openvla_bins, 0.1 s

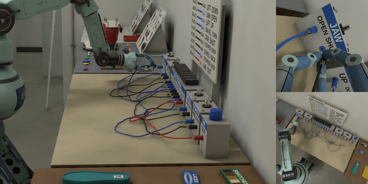R 64 -128 2238, 92 14 36, 39 -31 -87, 7, tips 0 -9 144, 11 4 145, -12 6 146. Base. Camera 1344, 2 -96 -28

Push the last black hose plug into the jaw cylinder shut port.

133 132 130 132 133 132 19 128 128 128 128 128 128 128 128 127 128 128 128
